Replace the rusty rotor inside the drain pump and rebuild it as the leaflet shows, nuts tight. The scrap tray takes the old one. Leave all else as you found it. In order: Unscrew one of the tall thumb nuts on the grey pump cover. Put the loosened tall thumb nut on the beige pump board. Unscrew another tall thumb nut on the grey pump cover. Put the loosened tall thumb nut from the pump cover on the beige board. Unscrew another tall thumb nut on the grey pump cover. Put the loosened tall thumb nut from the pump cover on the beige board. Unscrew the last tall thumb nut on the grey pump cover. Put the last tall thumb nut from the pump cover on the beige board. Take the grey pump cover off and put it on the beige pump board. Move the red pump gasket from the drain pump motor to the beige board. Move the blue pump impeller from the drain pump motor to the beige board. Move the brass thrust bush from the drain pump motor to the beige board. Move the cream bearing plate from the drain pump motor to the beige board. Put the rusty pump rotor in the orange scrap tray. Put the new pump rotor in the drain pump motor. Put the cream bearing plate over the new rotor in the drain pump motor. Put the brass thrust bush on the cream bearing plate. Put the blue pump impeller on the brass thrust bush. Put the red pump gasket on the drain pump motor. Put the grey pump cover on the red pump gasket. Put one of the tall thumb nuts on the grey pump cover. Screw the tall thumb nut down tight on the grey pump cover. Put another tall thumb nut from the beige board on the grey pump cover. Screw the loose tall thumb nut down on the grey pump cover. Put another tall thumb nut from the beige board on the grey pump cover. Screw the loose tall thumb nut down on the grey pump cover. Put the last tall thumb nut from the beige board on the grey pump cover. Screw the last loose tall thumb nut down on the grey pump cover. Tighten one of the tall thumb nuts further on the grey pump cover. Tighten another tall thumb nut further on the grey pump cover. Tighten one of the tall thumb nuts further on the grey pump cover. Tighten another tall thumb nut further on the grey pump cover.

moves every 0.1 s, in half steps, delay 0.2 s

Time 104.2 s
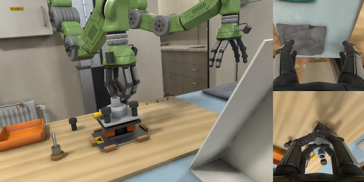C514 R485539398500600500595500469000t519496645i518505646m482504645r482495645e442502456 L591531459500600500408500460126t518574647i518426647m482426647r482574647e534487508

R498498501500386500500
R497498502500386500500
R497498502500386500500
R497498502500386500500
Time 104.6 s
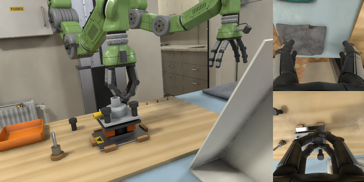C514 R485539398500600500585500553000t519496645i518505646m482504645r482496645e442500457 L591531459500600500408500460126t518574647i518426647m482426647r482574647e534487508

R498498501500386500500
R498500501500386500500
R497500502500386500500
R497498502499384498500
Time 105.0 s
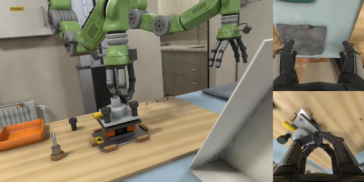C514 R485538398499600500514500599000t519496645i518505646m482504645r482496645e442497458 L591531459500600500408500460126t518574647i518426647m482426647r482574647e534487508

R498498501499386498500
R498498501500386500500
R497498502500386500500
R498498501500386500500
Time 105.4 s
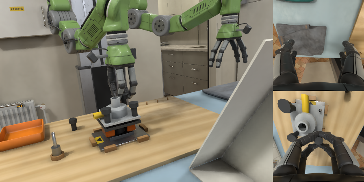C514 R485539398500600500433500574000t519496645i518505646m482504645r482496645e441494458 L591531459500600500408500460126t518574647i518426647m482426647r482574647e534487508

R498498501500386500500
R498498501500386500500
R497498502500386500500
R497498502499386498500
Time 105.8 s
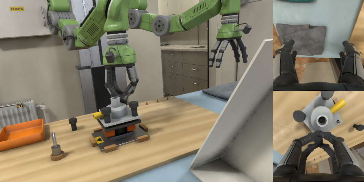C514 R485538397500600500400500496000t519496645i518505646m482504645r482496645e441491459 L591531459500600500408500460126t518574647i518426647m482426647r482574647e534487508

R497498502500386497500
R497498502500400500500
R498496501500444500500
R498494501500482500500
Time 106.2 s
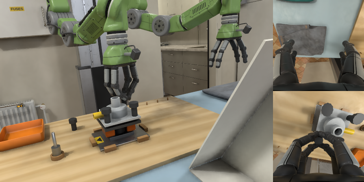C514 R485538398500600500437500422000t519496645i518505646m482504645r482496645e440488460 L591531459500600500408500460126t518574647i518426647m482426647r482574647e534487508

R498490501
R497488502
R497482502
R498478501500506500500
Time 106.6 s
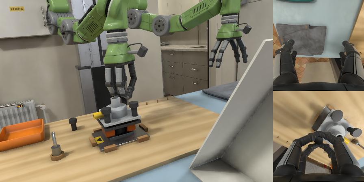C514 R485537398500600500451500413000t519496645i518505646m482504645r482496645e440486460 L591531459500600500408500460126t518574647i518426647m482426647r482574647e534487508

R498476501500520500500
R498474501500536500500
R498476501500556500500
R498482501500562500500
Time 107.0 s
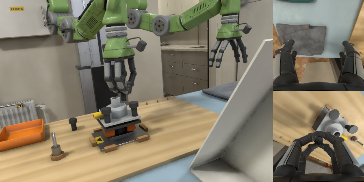C514 R485532398500600500442500419000t519496645i518505646m482504645r482496645e440485459 L591531459500600500408500460126t518574647i518426647m482426647r482574647e534487508

R498490501500538500500
hold
hold
R498480504500504500500
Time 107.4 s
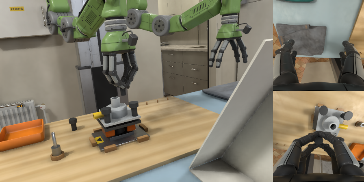C514 R485529398500600500418500443000t519496645i518505646m482504645r482496645e441485459 L591531459500600500408500460126t518574647i518426647m482426647r482574647e534487508

R496464508500514500500t499527482i500459469m500461470r500539470
R492476520500542500500t499522486i500466477m500468478r500533478
R489498533500570500500t499517490i500472483m500474484r500527484
R489518540500588500500t500515492i500476486m500477487r500523487
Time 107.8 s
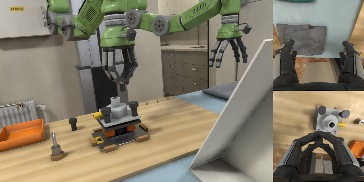C514 R485525399500600500413500451000t519496645i518505646m482504645r482495645e440484460 L591531459500600500408500460126t518574647i518426647m482426647r482574647e534487508

R487534544502598499500t500513493i500478488m500480489r500520489
R486540546502604499500t500512494i500481490m500482490r500518490
R489542547501604502500t500511495i500482492m500483492r500517492
R488552543501594502500t500510495i500483492m500484492r500516492
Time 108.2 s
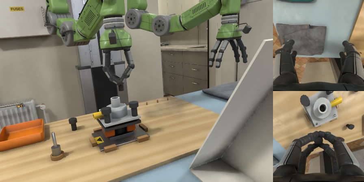C514 R483530407501600500401501517000t519495646i518505646m482505646r482495646e436493467 L591531459500600500408500460126t518574647i518426647m482426647r482574647e534487508

R489562537500582500500i500484493m500485493r500515493
R490564531500568500500t500510495
R493560525502554499500i500485493m500486493r500514493
R494550519502540499500t500509496
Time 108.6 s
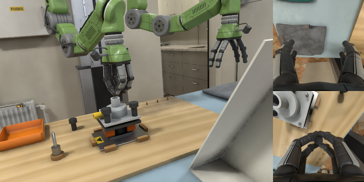C514 R481542416500600499434500575000t519495646i518505647m482505646r482495646e432504473 L591531459500600500408500460126t518574647i518426647m482426647r482574647e534487508

R495538513500530500500
R496528508500516500500i500486493
R498522504m500487494r500514494
R498516501
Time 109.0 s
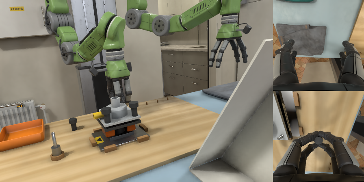C514 R480553420500600500458500591000t519494646i518505647m482505646r482495646e430508476 L591531459500600500408500460126t518574647i518426647m482426647r482574647e534487508

R498514501r500513494
R498512501
R497514502
R496514501
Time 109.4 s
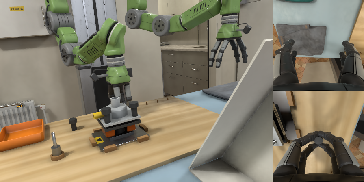C514 R480557420500600500458500591000t519494646i518505647m482506646r482495646e430509477 L591531459500600500408500460126t518574647i518426647m482426647r482574647e534487508

R497512500t500508497i500488495m500489495r500511495
R498506501t500505498i500492497m500493497r500507497
Rt500506497i500491496m500491496r500509496
Rt500507496i500489494m500490495r500510495
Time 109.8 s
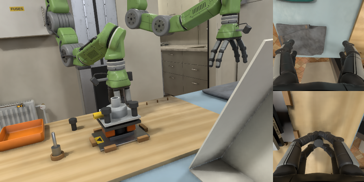C514 R480559420500600500458500591000t519494647i518506647m482506646r482494647e430510477 L591531459500600500408500460126t518574647i518426647m482426647r482574647e534487508

Rt500508496i500487494m500488494r500512494
hold
Rt500504498i500493496m500493496r500507496
Rt500495500i500504499m500504499r500496499
Rt500489500i500511500m500511500r500489500
Ri500511501m500511501r500489501
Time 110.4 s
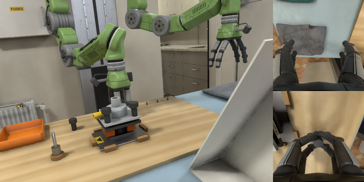C514 R480559420500600500458500591000t519493646i518506646m482506646r482494646e430510477 L591531459500600500408500460126t518574647i518426647m482426647r482574647e534487508

Ri500509501
hold
hold
hold
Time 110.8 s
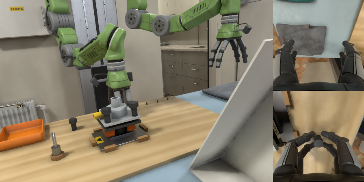C514 R480559420500600500458500591018t519483646i518517647m482517647r482483647e430510477 L591531459500600500408500460126t518574647i518426647m482426647r482574647e534487508

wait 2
R498496501
R498490501
R498482501
R500474500
R498466501
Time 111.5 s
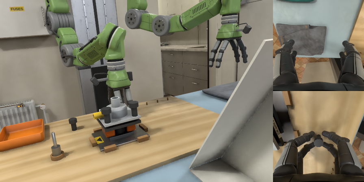C514 R480558420500600500458500591018t519483646i518517647m482517647r482483647e430510477 L591531459500600500408500460126t518574647i518426647m482426647r482574647e534487508

R497462500500504500500
R496462491500522500500
R494464482500544500500
R496464471500568500500
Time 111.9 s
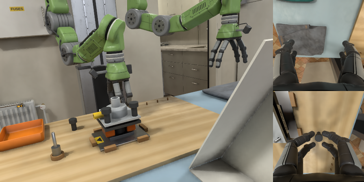C514 R480551420500600500461500592018t519483646i518517647m482517647r482483647e431507475 L591531459500600500408500460126t518574647i518426647m482426647r482574647e534487508

R495466462500586500500
R493464456500596500500
R492462454501602502500
R495462455501604502500
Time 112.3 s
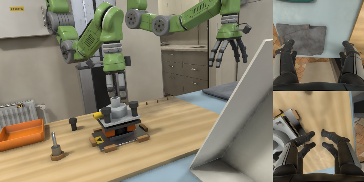C514 R479543412500600500516500599018t519483646i518517647m482517647r482483647e434505469 L591531459500600500408500460126t518574647i518426647m482426647r482574647e534487508

R495462455500604500500
R493462456498604501500
R492462454498604501500
R493472456499604498500
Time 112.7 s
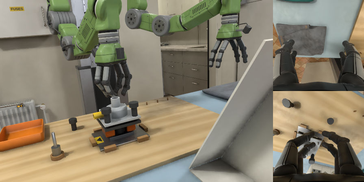C514 R478535402500600500582500557018t519483646i518517647m482517647r482483647e438499460 L591531459500600500408500460126t518574647i518426647m482426647r482574647e534487508

R494484453499604498500
R495494455500604500500
R493496456500604500500
R493498456500606500500
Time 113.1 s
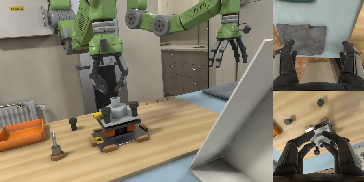C514 R477530392500600500598500482018t519483646i518517647m482517647r482483647e440495452 L590530459500600500408500460126t518574647i518426647m482426647r482574647e534487508

R493498456497604500500
R494496460497598500500
R493496463497592500500
R493500466497582500500
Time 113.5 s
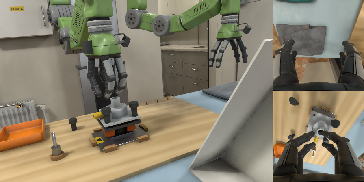C514 R477530381500600501556501417018t519483646i518517647m482517647r482483647e442495444 L591531459500600500408500460126t518574647i518426647m482426647r482574647e534487508

R493504473500568500500
R496516481500552500500
R496526488497536500500
R497530495497518500500
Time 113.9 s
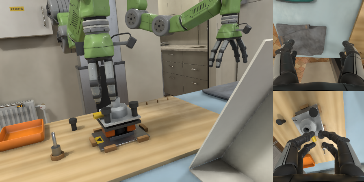C514 R476531374500600501501501400018t519483646i518517647m482517647r482483647e443493439 L591531459500600500408500460126t518574647i518426647m482426647r482574647e534487509

R498526501
R498520504
R498514504
R497508502
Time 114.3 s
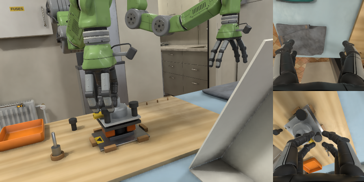C514 R476538372500600500489500401018t519483646i518517647m482517647r482483647e442495440 L591531459500600500408500460126t518574647i518426647m482426647r482574647e534487509

hold
R498500501
hold
hold
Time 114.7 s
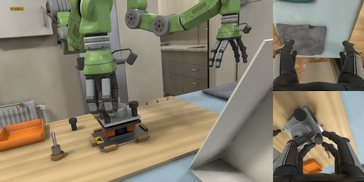C514 R476540372500600500490500401018t519483646i518517647m482517647r482483647e442495440 L591531459500600500408500460126t518574647i518426647m482426647r482574647e534487508

hold
hold
hold
R497496502
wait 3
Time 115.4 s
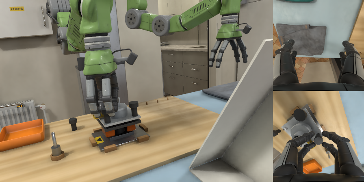C514 R476539373500600500490500401018t519483646i518517647m482517647r482483647e442495440 L591531459500600500408500460126t518574647i518426647m482426647r482574647e534487508

Rt500504500i500494500m500495500r500505500
hold
Rt500504501m500494500r500506500
Rt500504501i500494500m500494500r500506500
Rt500505500i500494500m500494500r500506500
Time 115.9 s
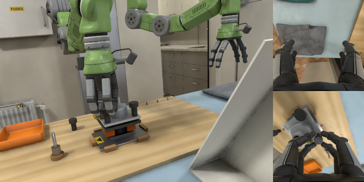C514 R476539373500600500490500401009t519487647i518512647m482512647r482488647e442495440 L591531459500600500408500460126t518574647i518426647m482426647r482574647e534487508

Rt500506500i500494500m500494500r500506500
Rt500506500i500495500m500494500r500505500
Rt500505498i500493497m500493497r500507497
R500498503500490500500t500516492i500476487m500476487r500524487
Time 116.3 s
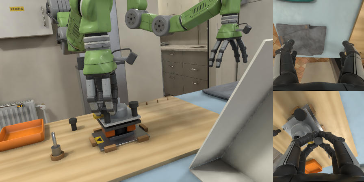C514 R476539373500600500490500401000t519493647i518507647m482507647r482493647e442495440 L591531459500600500408500460126t518574647i518426647m482426647r482574647e534487509

R500498503500468500500t500525485i500464476m500465476r500536476
R500498503500440500500t500526484i500463474m500463474r500538474
R500498503500410500500r500537474
R500498503500392500500t500526483i500461472m500462472r500538472
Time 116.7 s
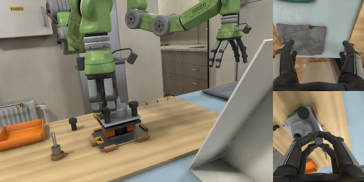C514 R476540373500600500514500401000t519495646i518505646m482505646r482495646e442495440 L590530459500600500408500460126t518574647i518426647m482426647r482574647e534487508

R498498501502386499500t499529480i500458467m500459467r500542467
R498498501502384499500t499532477i500455462m500456462r500545462
R500498503500386500500t499533475i500454459m500454459r500546459
R500498503500386500500t500533475
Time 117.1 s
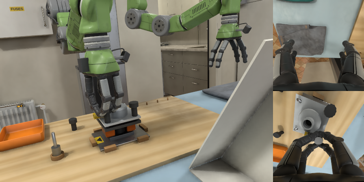C514 R476540373500600501584500445000t518496646i518505646m482504646r482495646e442494440 L590530459500600500408500460126t518574647i518426647m482426647r482574647e534487508

R500498503500384500500m500455460
R498498501500386500500
R500496503500386500500
R500496503500386500500
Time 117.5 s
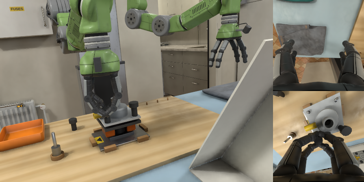C514 R476540373500600500596500529000t519496645i518505646m482504646r482495646e442494440 L590530459500600500408500460126t518574647i518426647m482426647r482574647e534487508

R498498501500384500500
R498498501500384500500
R498496501499386498500
R498498501500386500500
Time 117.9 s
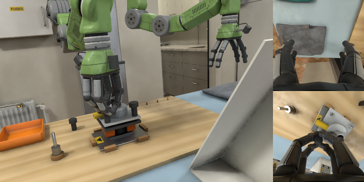C514 R475539373500600500539500592000t519496645i518505646m482504646r482495646e442493440 L590530459500600500408500460126t518574647i518426647m482426647r482574647e534487508

R498498501500386500500
R498498501500384500500e502502499
R498498501499384498500
R500498503500386500500
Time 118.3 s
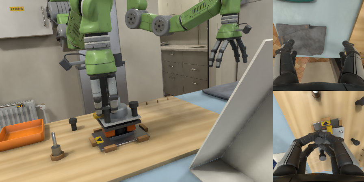C514 R475539373500600500455500589000t519496645i518505646m482504646r482495646e442493440 L590531459500600500408500460126t518574647i518426647m482426647r482574647e534487508

R500498503500386500500
R498498501500384500500
R498498501500386500500
R500498503500386500500
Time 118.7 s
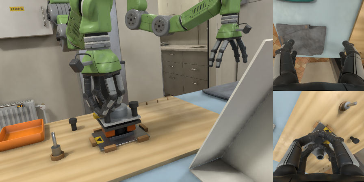C514 R475539372500600500403500523000t519496645i518505646m482504646r482495646e442492441 L590530459500600500408500460126t518574647i518426647m482426647r482574647e534487508

R500498503499386498500
R498498501499398498500
R498498501500424500500
R498498501500440500500
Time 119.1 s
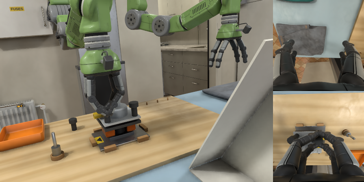C514 R476539372500600500418500443000t519496645i518505646m482504646r482495646e442490441 L590530459500600500408500460126t518574647i518426647m482426647r482574647e534487508

R498498501500446500500t500531478i500455463m500457464r500544463
R498498501500454500500t500525484i500461472m500463473r500539472
R500498503500476500500t500524485i500463474m500465475r500537474
R500498503500494500500t499527482i500460469m500461470r500540469
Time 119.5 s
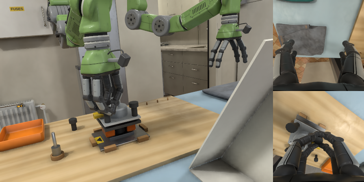C514 R476539372500600500448500415000t519496645i518505646m482504646r482495646e442489441 L591530459500600500408500460126t518574647i518426647m482426647r482574647e534487508

Ri500459468m500460469r500541468
Rt499524485i500463474m500465475r500537474
R498498501500504500500t500523486i500465476m500467477r500535476
R498498501500510500500t500513492i500478486m500479487r500522486
R498496501500532500500t500498499i500497497m500499497r500503497
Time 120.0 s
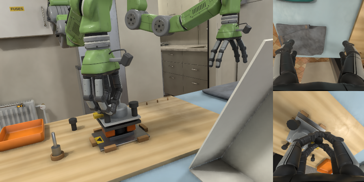C514 R476539373500600500450500414000t518496646i518505646m482504646r482495646e442489441 L590530459500600500408500460126t518574647i518426647m482426647r482574647e534487508

R498492501500572500500t500491501i500508500m500509500r500492500
R498488501500604500500
R498488501500614500500m500506501
R498492504500616500500
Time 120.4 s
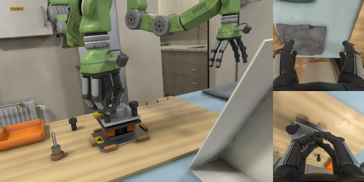C514 R476538372500600500421500439001t519490646i518508646m482509646r482492646e442490441 L591531459500600500408500460126t518574647i518426647m482426647r482574647e534487508

R498496504500618500500
R498496501498616501500
R498498501500616500500
R498500501500616500500
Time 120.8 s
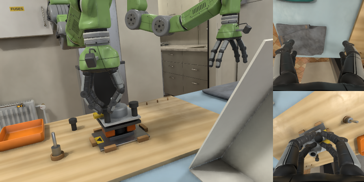C514 R476537373500600500403500524010t519487647i518513647m482513646r482487646e442491440 L591530459500600500408500460126t518574647i518426647m482426647r482574647e534487508

R498498501500618500500
R497498502500618500500
R497498502500618500500
R498498501500616500500
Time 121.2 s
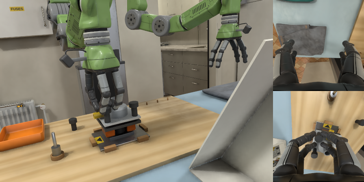C514 R476537373500600500457500590010t519487647i518513647m482513646r482487646e442493440 L591531459500600500408500460126t518574647i518426647m482426647r482574647e534487508

R500500503500616500500
R498500504500618500500
R497498502500616500500
R497498502500616500500
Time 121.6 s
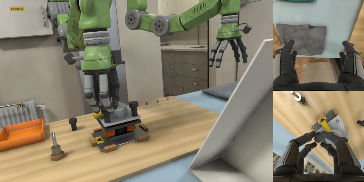C514 R476537373500600500554500584010t519487647i518513647m482513646r482487646e442494440 L591531459500600500408500460126t518574647i518426647m482426647r482574647e534487508

R498498501500616500500
R498498501500616500500
R498496501500618500500
R497498502500618500500
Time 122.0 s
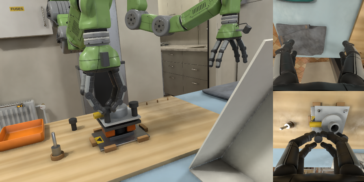C514 R476537373500600500597500523010t519487647i518513646m482513646r482487646e442494440 L590530459500600500408500460126t518574647i518426647m482426647r482574647e534487508

R497498502500616500500
R498500501500616500500
R498506501500618500500
R498508501499616498500
